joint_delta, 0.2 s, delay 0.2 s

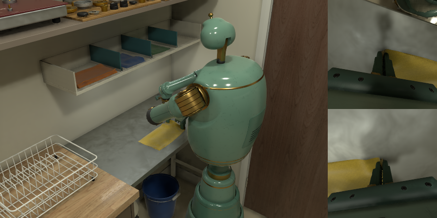R joints 66 31 -88 84 100 -92 -103, 452 -155 881, -9 2 -100, 10 -99 -3, 4. L joints 57 -8 -93 79 74 -91 121, 339 -151 877, 12 -16 -98, -5 98 -17, 4. Torso joints 420. Base. Camera -608 1253 1919, 54 -69 -48, -79 -61 -1

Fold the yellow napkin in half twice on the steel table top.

R507498495504504491522498 L505499500500511490498498 B500500500
